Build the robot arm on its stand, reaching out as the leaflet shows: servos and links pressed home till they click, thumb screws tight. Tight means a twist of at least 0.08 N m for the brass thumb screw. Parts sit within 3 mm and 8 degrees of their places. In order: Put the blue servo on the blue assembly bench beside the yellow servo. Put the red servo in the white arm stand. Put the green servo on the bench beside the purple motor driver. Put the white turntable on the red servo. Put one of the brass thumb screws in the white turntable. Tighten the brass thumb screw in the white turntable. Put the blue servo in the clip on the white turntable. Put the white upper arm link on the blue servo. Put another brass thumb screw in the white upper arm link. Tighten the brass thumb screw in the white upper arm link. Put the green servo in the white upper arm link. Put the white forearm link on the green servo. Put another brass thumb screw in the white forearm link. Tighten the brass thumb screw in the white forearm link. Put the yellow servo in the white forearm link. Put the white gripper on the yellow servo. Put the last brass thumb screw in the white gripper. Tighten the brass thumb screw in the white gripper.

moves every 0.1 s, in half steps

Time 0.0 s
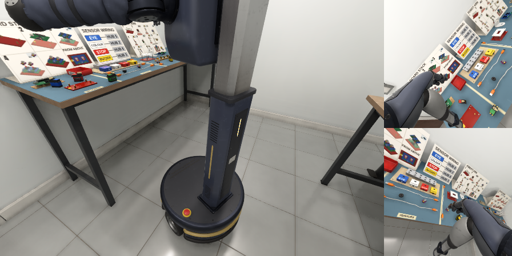C534 R455504523500600500434500575096t515488623i521606624m504606625r487607622l472604602e535486545 L376486461500600500566500425096t515512623i521394624m504394625r487393622l472396602e384498390

hold
Lm500502500
Li498500500m500519499r500511501l500502501
Li496500500m500544485r500542494l502524507
Li495500500m502556462r502564467l506554496
Li496500500m502543456r503553448l507562468
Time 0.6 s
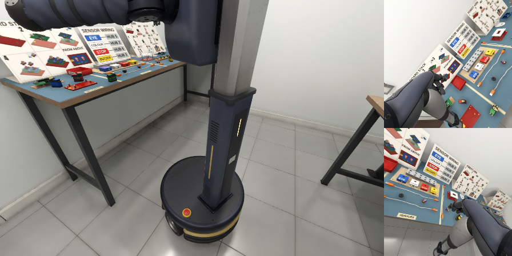C534 R455504523500600500434500575096t515488623i521606624m504606625r487607622l472604602e535486545 L376486461500600500566500425081t515512623i518394624m504437611r488435615l474421609e384498390

Lm502519467r502525453l504539454
Lr501504475l501513464
Lm500501493l501500485
Lm500500496r500500497l501500497
Ll501500498
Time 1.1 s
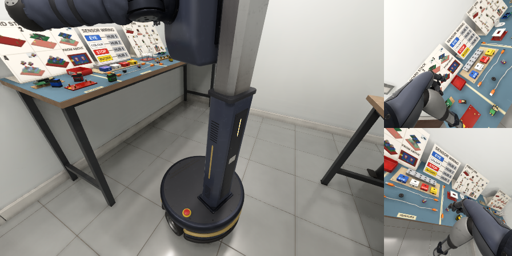C534 R455504523500600500434500575096t515488623i521606624m504606625r487607622l472604602e535486545 L376486461500600500566500425072t515512623i515395624m506456575r490460567l479461563e384498390

Ri501500500r500489501l500498501
Ri502500500m501500500r500458494l502476507 Ll500500498
Rm502500500r502436467l506446496 Ll500500498
Rr503447447l507438468
Ri501500500r502475452l504461454
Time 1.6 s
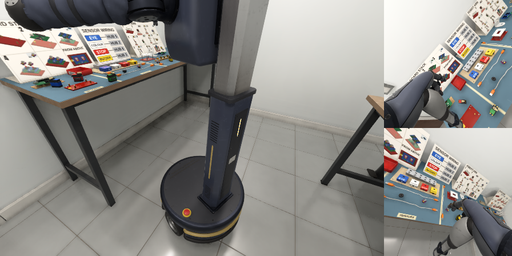C534 R455504523500600500434500575096t515488623i523606624m506606625r489543593l477552599e535486545 L376486461500600500566500425072t515512623i515395624m506456575r490460566l479461560e384498390

Rl501488464
Rl501500485
Rr500500498l501500497 Lt500499500i500503501
Rl501500498 L490518493497506506500t500491502i500514502e500504476
L474546484495514512500t500489501i500516501e503514446
